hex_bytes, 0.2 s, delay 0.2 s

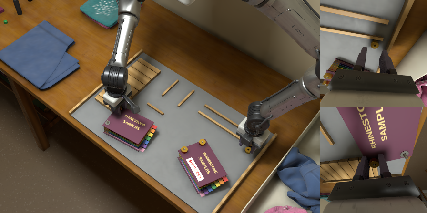R -148 1292 923, -1 100 0, -61 0 -79, 26. L 311 1304 774, -1 100 0, 76 1 -65, 34. Base. Camera 2185, 0 81 58, 100 0 0

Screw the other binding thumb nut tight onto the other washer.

8008008008008008009B0800800800800800800A29800800800
